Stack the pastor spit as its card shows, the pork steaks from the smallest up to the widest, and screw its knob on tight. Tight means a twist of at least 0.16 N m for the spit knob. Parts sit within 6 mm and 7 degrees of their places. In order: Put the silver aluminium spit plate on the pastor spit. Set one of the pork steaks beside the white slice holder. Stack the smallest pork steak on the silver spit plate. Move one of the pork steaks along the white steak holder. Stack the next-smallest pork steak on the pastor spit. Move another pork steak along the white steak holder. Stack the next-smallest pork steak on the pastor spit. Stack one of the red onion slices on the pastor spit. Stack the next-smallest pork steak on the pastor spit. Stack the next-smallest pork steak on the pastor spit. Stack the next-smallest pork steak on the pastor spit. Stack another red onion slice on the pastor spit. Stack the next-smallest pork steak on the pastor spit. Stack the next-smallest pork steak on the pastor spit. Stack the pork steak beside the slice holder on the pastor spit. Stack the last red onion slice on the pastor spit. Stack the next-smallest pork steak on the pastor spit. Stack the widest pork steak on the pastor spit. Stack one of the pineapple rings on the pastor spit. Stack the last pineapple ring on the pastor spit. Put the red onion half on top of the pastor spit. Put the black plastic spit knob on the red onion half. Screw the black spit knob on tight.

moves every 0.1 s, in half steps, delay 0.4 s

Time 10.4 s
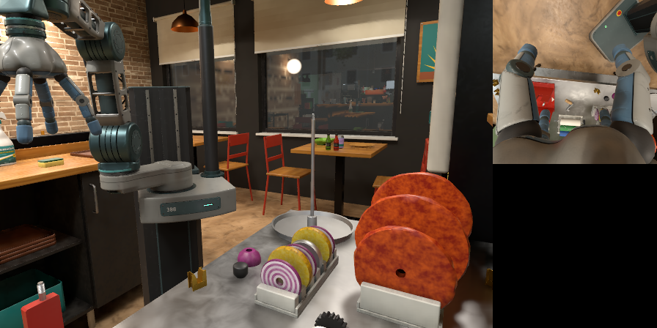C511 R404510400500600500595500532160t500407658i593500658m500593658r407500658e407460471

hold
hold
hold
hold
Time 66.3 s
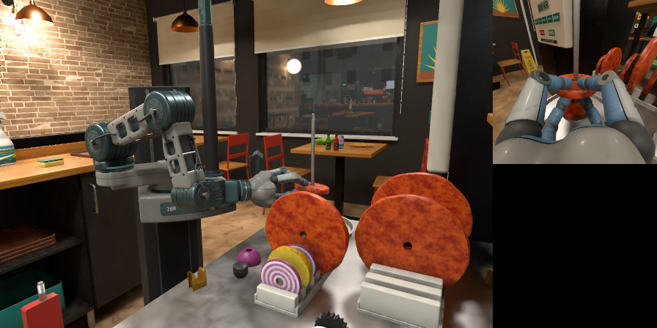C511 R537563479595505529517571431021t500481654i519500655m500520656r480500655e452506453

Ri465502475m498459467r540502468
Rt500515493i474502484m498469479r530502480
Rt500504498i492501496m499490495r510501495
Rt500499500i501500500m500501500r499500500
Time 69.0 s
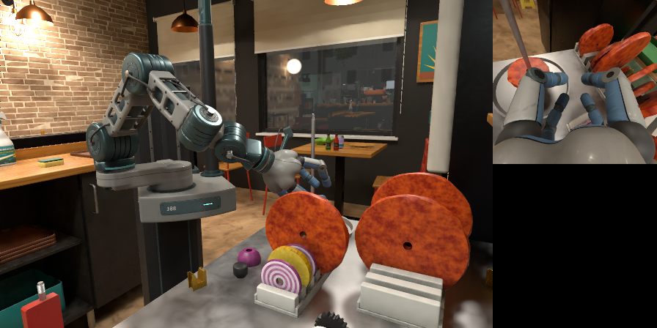C511 R544554447578557527506536407040t500470657i529500657m500529657r471500657e441480454

R579460445458492546500
R582488457468484541500
R575514467478480534500
R552532481487484521500
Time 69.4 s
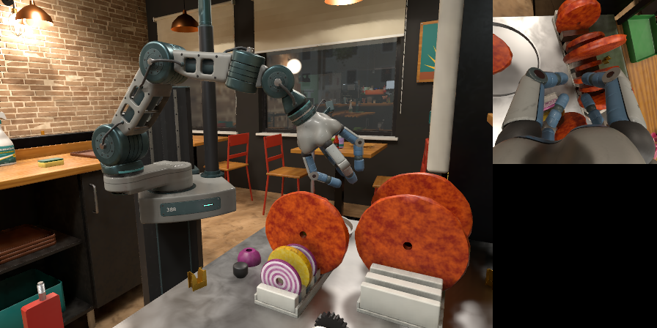C511 R557540431556583499500499400041t500470658i530500657m500530657r470500657e454476456

R530538490493492510500
R511526494
hold
hold
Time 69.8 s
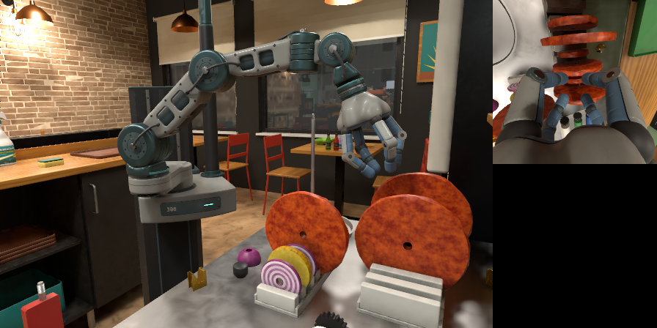C511 R572536421532593483513478403041t500470658i530500657m500530657r470500657e483482454

hold
R500504500
R504522496
R511542491
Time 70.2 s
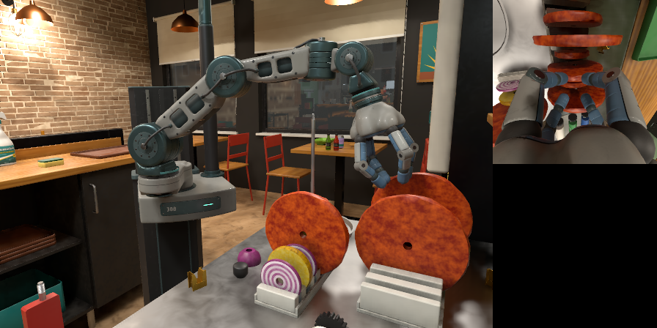C511 R576541419529594481517476404041t500470658i530500657m500530657r470500657e489485454

R514552489
R515550490
R511542491
R510530493
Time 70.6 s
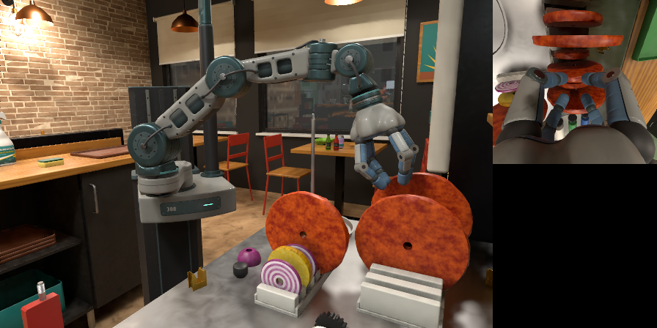C511 R576542419529594481517475405041t500470658i530500657m500530657r470500657e490486454

R506516497
hold
hold
R499500499
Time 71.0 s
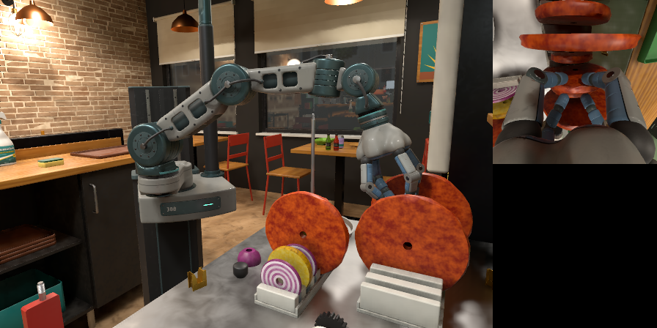C511 R579553417528594481517476405041t500470658i530500657m500530657r470500657e492490452

hold
Rt500505500i495500500m500495500r504500500
hold
Rt500505500r504500500
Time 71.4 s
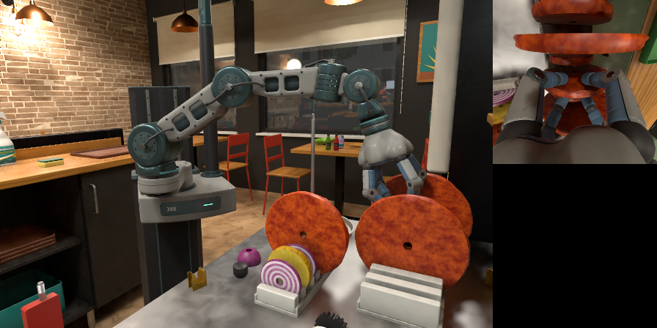C511 R580555417529594481517475405041t500470658i530500657m500530657r470500657e493491452

Rt500505500i495500500m500495500r504500500
Rt500505500i495500500m500495500r504500500
Rt500506500i495500500r504500500
Rt500500499i501500500m500501500r505500500
Rt500512494i483500491m500482491r517500492
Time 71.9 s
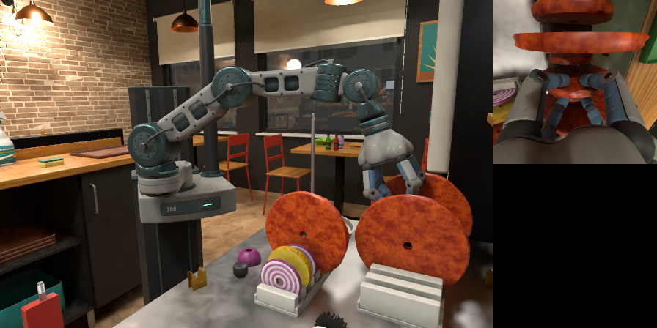C511 R580555417529594481517475405032t500475658i525500657m500525657r474500657e493491452

R499486501t500523486i466500478m500465478r533500479
R494460503t500531480i456500467m500456467r542500467
R492432506
R487412507i459500468r540500469e493474510
R480398509500498497500t500528482
